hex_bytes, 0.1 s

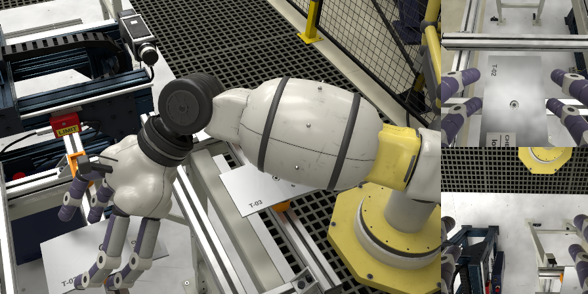R 223 547 1196, 0 100 0, 43 0 -90, 202, tips 29 -117 235, 29 116 235, -29 116 235, -29 -116 235. L -228 703 432, -56 79 -25, -40 0 92, 122, tips 29 75 234, 29 -72 234, -29 -75 235, -29 75 235. Camera 783, 1 72 69, 100 -1 0

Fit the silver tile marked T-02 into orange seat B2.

8008008008008008000008008008008008008008008008008008008008008008008008008007718007E680080082E80080082A8008007D7800
